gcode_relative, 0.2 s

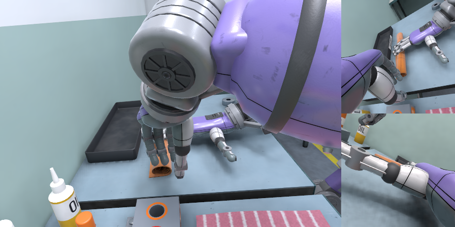R 556 53 768, 45 11 -89, 89 -5 45, 96, tips 123 3 32, 26 141 99, 4 150 105, -17 147 95. L 582 210 879, 0 0 -100, -34 94 0, 24, tips 15 -28 125, 21 -66 125, 4 -66 125, -13 -67 122. Base. Camera 564 499 1096, 5 -91 -41, -100 -2 -9

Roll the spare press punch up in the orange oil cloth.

T1 G91 G1 X8.1 Y0.3 Z-0.8
T2 G91 G1 X0.0 Y0.0 Z0.0 A0.0 B0.0 C0.0 S23.6
